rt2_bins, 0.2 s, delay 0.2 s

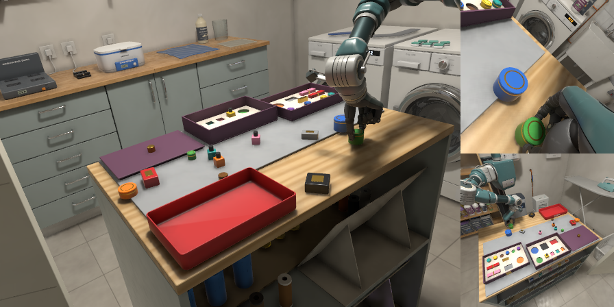R 337 -216 33, 0 0 -100, -28 -96 0, 21, tips 15 21 124, 15 71 125, 6 43 70, -9 40 62, -21 39 56. Base. Camera 159 695 449, 49 -75 -45, -86 -50 -10

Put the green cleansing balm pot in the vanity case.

0 149 123 147 128 128 136 239 128 128 128 128 128 128 128 128 127 128 128 127 128 128 127 128 128 128
